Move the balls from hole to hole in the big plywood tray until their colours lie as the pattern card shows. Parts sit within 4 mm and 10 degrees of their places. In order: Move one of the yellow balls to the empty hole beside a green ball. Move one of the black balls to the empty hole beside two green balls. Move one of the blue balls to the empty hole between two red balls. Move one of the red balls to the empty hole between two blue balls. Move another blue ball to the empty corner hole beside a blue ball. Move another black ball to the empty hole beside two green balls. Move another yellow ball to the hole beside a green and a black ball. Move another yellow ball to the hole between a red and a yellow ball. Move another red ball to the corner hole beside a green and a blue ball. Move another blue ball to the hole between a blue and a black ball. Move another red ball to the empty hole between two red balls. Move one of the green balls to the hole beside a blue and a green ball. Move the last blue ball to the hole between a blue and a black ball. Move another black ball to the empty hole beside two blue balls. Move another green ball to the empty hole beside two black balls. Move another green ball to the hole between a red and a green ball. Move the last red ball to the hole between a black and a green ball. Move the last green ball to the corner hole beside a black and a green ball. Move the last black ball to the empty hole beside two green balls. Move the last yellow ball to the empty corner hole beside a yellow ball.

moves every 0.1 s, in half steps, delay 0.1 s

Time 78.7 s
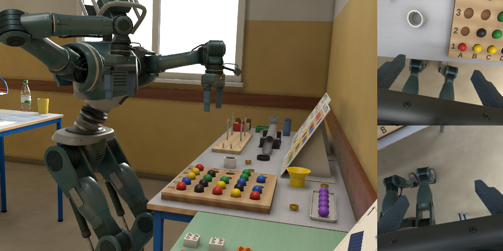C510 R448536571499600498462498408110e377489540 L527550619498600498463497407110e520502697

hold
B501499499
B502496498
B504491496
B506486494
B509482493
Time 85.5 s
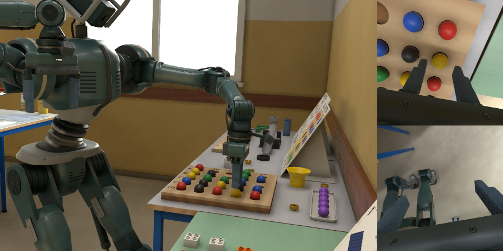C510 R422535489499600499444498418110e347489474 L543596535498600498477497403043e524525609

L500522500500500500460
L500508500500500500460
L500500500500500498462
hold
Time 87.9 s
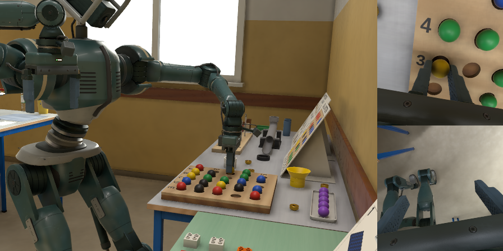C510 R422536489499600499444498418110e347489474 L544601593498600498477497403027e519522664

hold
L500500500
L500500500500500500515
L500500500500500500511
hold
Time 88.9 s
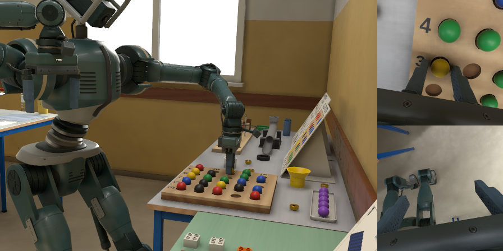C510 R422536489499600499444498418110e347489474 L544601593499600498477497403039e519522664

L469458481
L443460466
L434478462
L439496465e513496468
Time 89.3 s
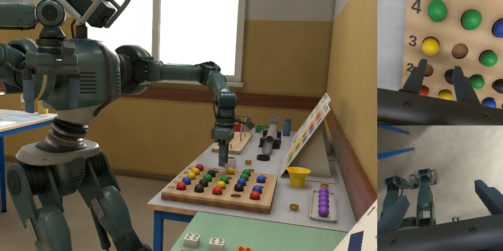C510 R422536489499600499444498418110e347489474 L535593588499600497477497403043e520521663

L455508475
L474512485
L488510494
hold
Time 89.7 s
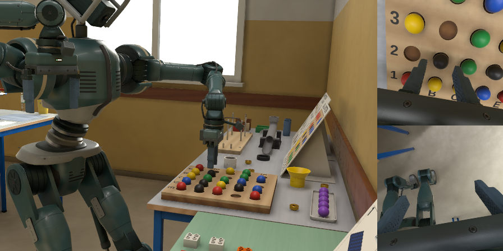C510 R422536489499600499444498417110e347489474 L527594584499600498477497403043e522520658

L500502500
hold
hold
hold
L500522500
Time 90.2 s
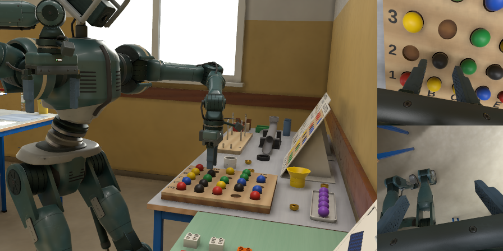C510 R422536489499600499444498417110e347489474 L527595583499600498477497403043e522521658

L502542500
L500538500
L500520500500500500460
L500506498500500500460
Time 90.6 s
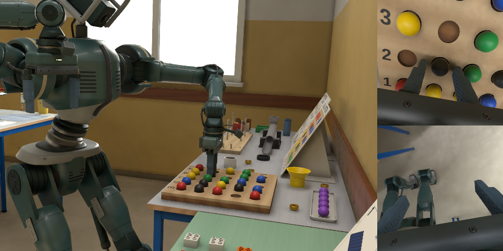C510 R422536489499600499444498418110e347489474 L527601583498600498477497403043e522523657

L500500500500500500460
hold
hold
hold
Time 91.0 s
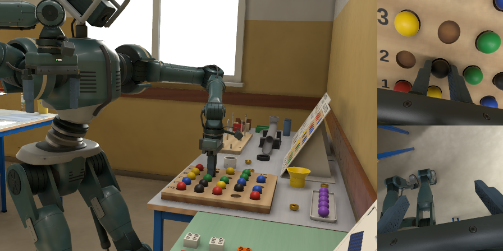C510 R422536489499600499444498418110e347489474 L527602583498600498477497403028e522524657

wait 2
L501482498
L509466496
L539462489
L566472483
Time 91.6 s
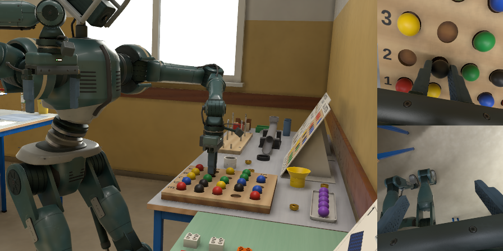C510 R422536489499600499444498418110e347489474 L528598583499600497477497403027e522522657

L563504481
L544532488
L521538495
L506526499
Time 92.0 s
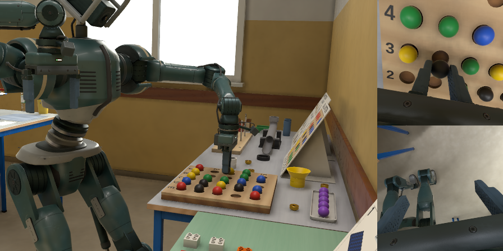C510 R422536489499600499444498418110e347489474 L540598580498600498477497403027e524523653

L500514500
hold
hold
hold
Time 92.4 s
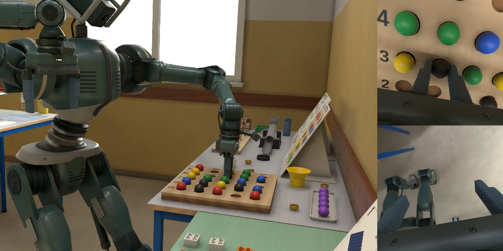C510 R422536489499600499444498418110e347489474 L541602579498600498477497403027e524524652

L500500500500500500514
L500500500500500500511
hold
hold
hold
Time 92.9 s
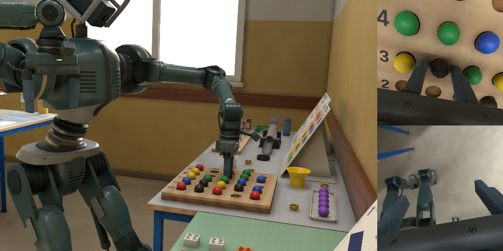C510 R422536489499600499444498418110e347489474 L541602579498600498477497403041e524524652

hold
hold
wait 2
L500482500500500500505
L503466495
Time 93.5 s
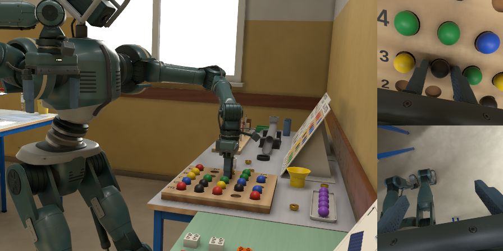C510 R422536489499600499444498418110e347489474 L541601580498600498477497403038e524524652

L518458469e509478475
L532462443
L540478431
L538498436
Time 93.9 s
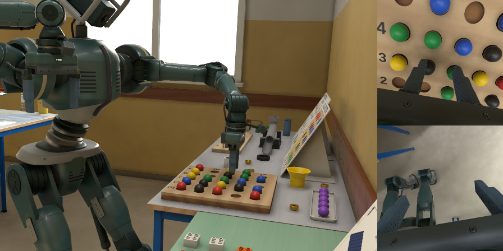C510 R422536489499600499444498418110e347489474 L545593571498600498477497403043e525521647

L527510457
L513512475
L504508489
hold
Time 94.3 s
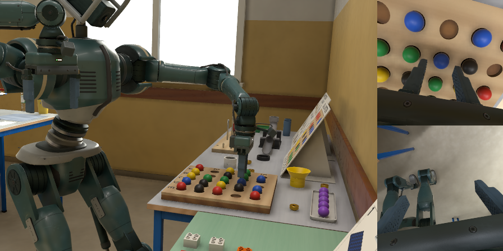C510 R422536489499600499444498418110e347489474 L550595563498600498477497403043e527522635

hold
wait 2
L500522500
L500540500
L500536498
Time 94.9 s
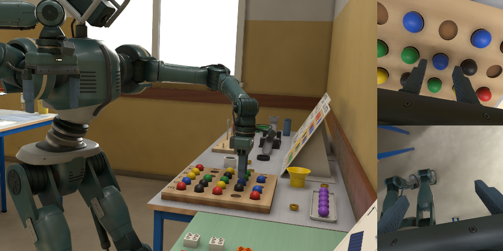C510 R422535489499600499444498418110e347489474 L550596563498600498477497403043e527523635

L500520498500500500460
L498508500500500500460
L498502500500500500463
hold
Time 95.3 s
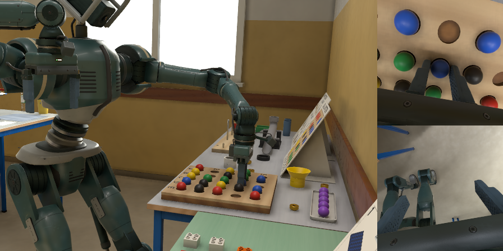C510 R422536489499600499444498418110e347489474 L550602562498600498477497403030e527525634

hold
L500486498
L500470492
L494452473
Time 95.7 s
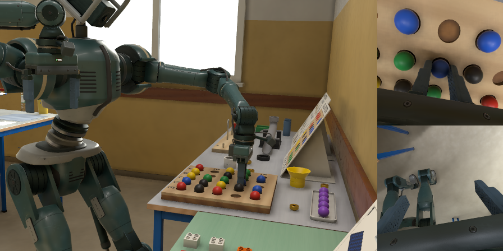C510 R422536489499600499444498418110e347489474 L550601562498600498477497403028e527525634

L486446450
L481462428
L480484412
L478508415
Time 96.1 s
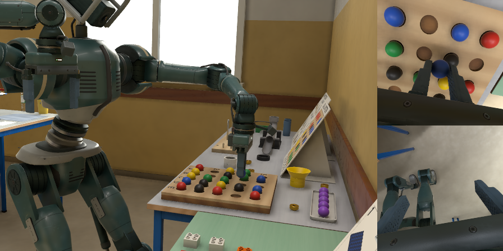C510 R422535489499600499444498418110e347489474 L547591552498600498477497403027e527522626

L477528427
L485542452
L492546473
L496536491
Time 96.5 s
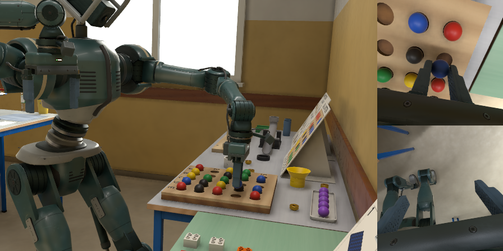C510 R422536489499600499444498418110e347489474 L543596537498600498477498403027e525525610

L497522497
L498512500
L500504500
hold
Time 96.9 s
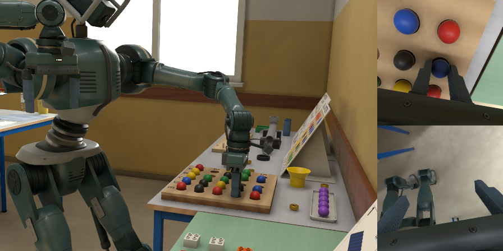C510 R422536489499600499444498417110e347489474 L542602535498600498477497403027e524528609

hold
L500500500500500500514
L500500500500500500511
hold
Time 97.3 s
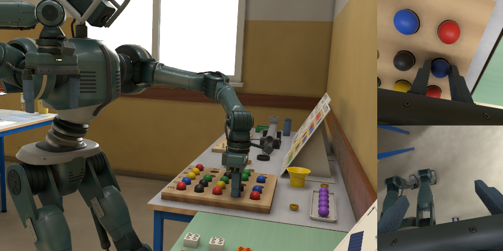C510 R422536489499600499444498418110e347489474 L542602535498600498477497403035e524528609

hold
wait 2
L504476499500500500505
L512454497
L540452489
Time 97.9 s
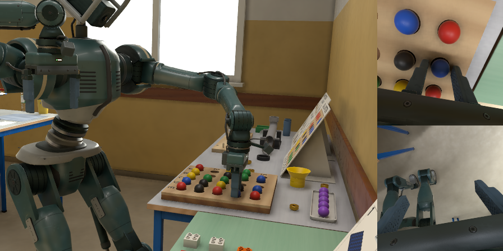C510 R422536489499600499444498418110e347489474 L543600535498600498477497403040e524527609

L566470483
L559492482
L537510489
L518512496
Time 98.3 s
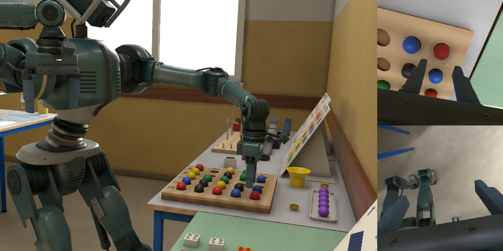C510 R422536489499600499444498418110e347489474 L553593532498600498477497403043e522525603

hold
L500500500500500498500
hold
L500500500
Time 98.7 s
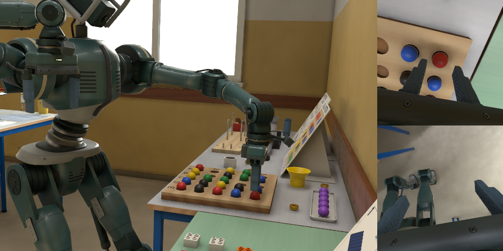C510 R422536489499600499444498417110e347489474 L556595532498600498477497403043e522526602

L500504500
L502524500
L501542498
L501538498
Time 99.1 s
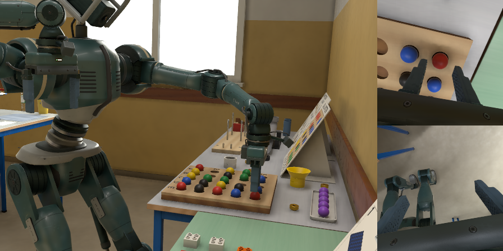C510 R422535489499600499444498418110e347489474 L556596532499600498477497403043e521527601

L502522500500500500460
L500508502500500500460
L500500500500500500460
hold
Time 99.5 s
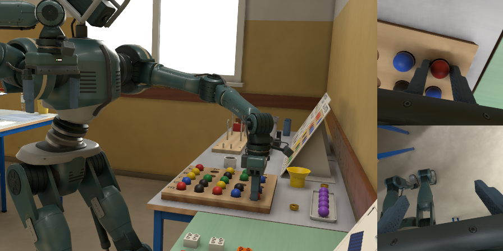C510 R422536489499600499444498418110e347489474 L556602532499600498477498403031e520530600

hold
hold
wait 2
L500484500
L501468506
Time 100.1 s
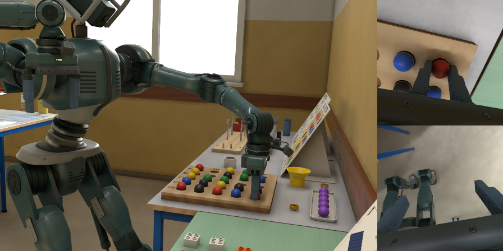C510 R422536489499600499444498418110e347489474 L556602532499600498477498403028e520530600

L506454525
L514450550
L523464575e525472574
L529486590e521480581
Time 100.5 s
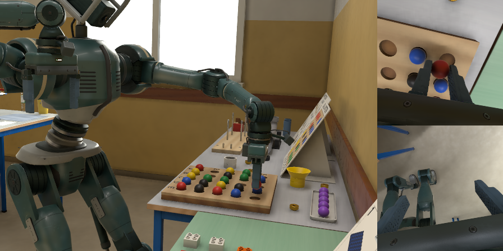C510 R422536489499600499444498418110e347489474 L557593537499600498477497403027e524525607

L527512588
L522528575
L514542550
L508544527
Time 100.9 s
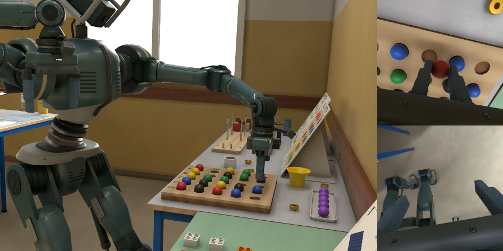C510 R422535489499600499444498417110e347489474 L563594555499600498477497403027e527524624

L505538511
L503522503
L500510498
hold
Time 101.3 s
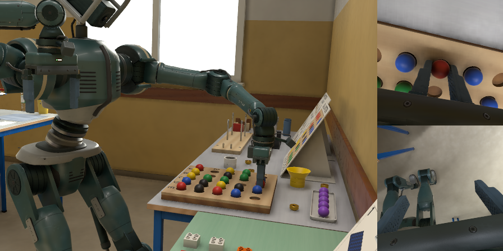C510 R422536489499600499444498418110e347489474 L564602559499600498477498403027e527527625

hold
hold
L500500500500500500514
L500500500500500500511
hold
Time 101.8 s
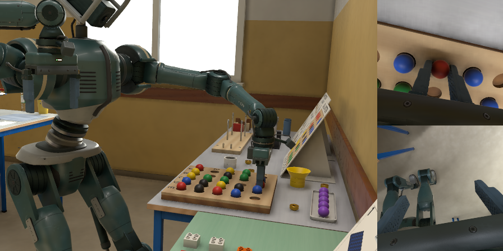C510 R422536489499600499444498417110e347489474 L564602559499600498477498403029e527527625

hold
hold
hold
L500486500500500500505
L499472496
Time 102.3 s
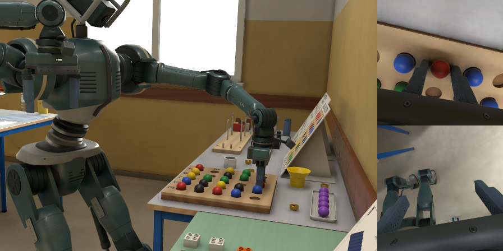C510 R422536489499600499444498418110e347489474 L564602559499600498477498403038e527527625

L493458477
L486456456
L483472444
L482494447
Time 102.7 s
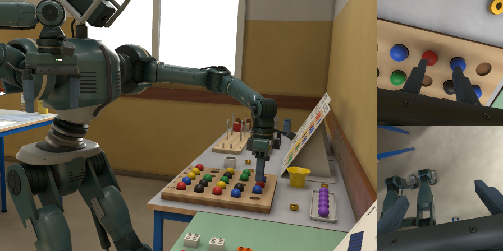C510 R422536489499600499444498418110e347489474 L562593552499600498477497403043e527524622

L487508462
L493512479
hold
hold
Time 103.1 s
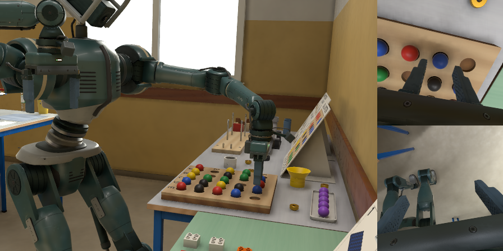C510 R422536489499600499444498417110e347489474 L560595545498600498477498403043e526525615

hold
L500500500
L500504500
L500522500
L500540502
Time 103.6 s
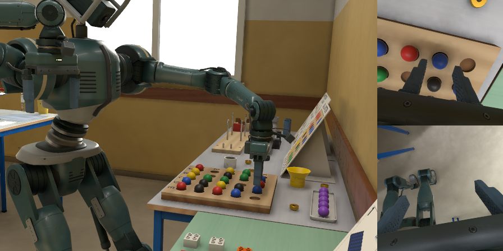C510 R422536489499600499444498417110e347489474 L560595545499600498477497403043e526525614

L500536502
L500522500500500500460
L500508498500500500460
L500500498500500500460
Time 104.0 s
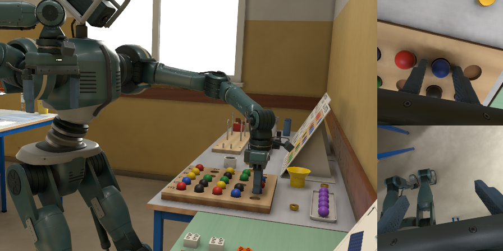C510 R422536489499600499444498418110e347489474 L560602545499600498477498403043e525528613

L500498498500500500465
hold
hold
hold
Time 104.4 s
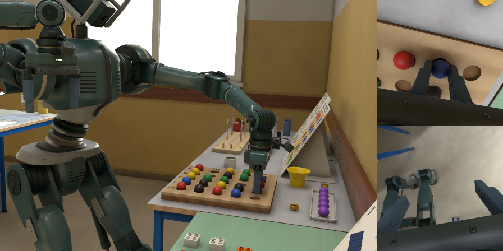C510 R422536489499600499444498418110e347489474 L560602545499600498477498403028e525528613

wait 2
L500482498
L496464491
L489458463
L482470439
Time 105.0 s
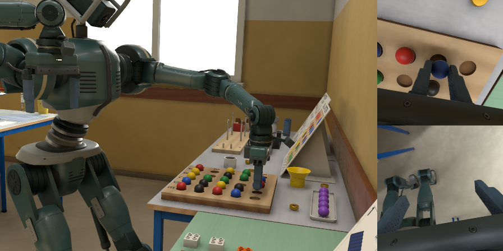C510 R422535489499600499444498417110e347489474 L559597543499600498477498403027e525527613

L482502441
L488532456
L495540477
L499530494
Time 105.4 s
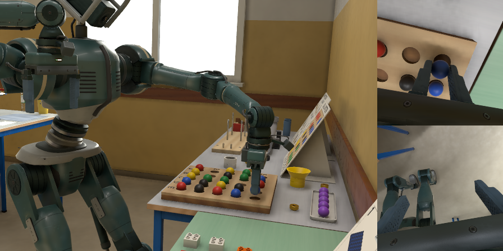C510 R422536489499600499444498418110e347489474 L556599532498600498477498403027e521528601

L500516500
hold
L500500500
hold
hold
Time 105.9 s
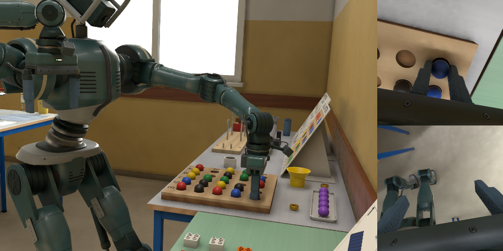C510 R422536489499600499444498418110e347489474 L556602532499600498477498403027e521530600

hold
L500500500500500500515
L500500500500500500511
hold
hold
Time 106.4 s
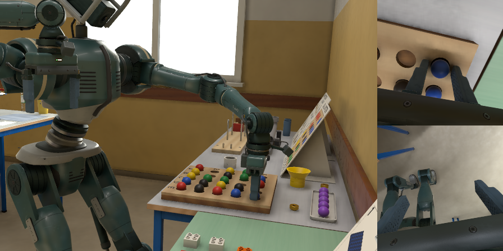C510 R422536489499600499444498418110e347489474 L556602532499600498477498403038e521530600

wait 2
L500484500500500500505
L497466505
L482456529
L468458555
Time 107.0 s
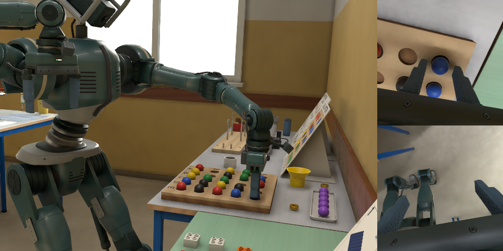C510 R422536489499600499444498418110e347489474 L556598532499600498477498403043e521528601

L462476566
L463496564e516482576
L474510547
L484514528
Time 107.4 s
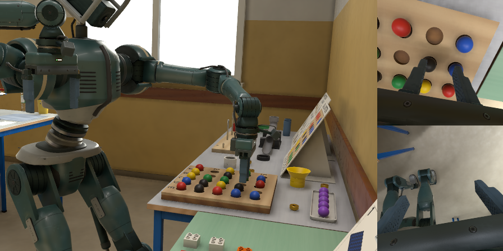C510 R422536489499600499444498417110e347489474 L548593545499600498477498403043e526523618

L493510512
hold
L500500500
hold
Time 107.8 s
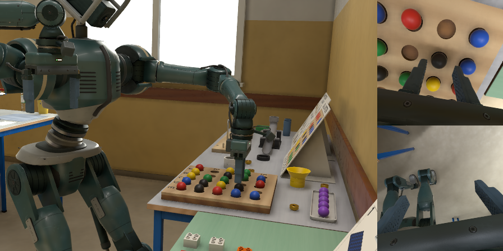C510 R422536489499600499444498418110e347489474 L546594548499600498477498403043e527523622

L500504500
L500524502
L501542504
L501538504
L500524502500500500460
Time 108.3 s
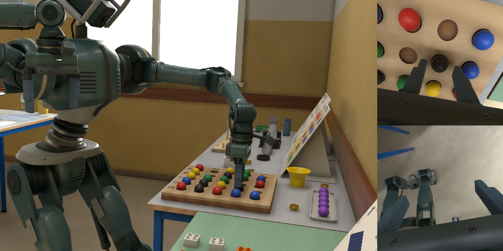C510 R422536489499600499444498418110e347489474 L546599549499600498477498403043e527525622

L500508500500500500460
L500500498500500500461
hold
L500498500
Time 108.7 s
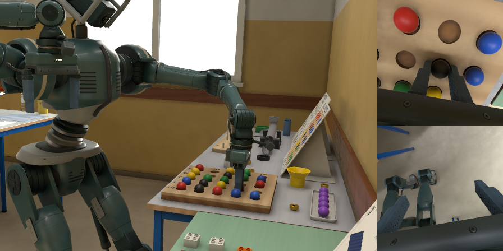C510 R422536489499600499444498418110e347489474 L546602549498600498477498403028e526527621

hold
hold
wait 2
L500482502
L502466510
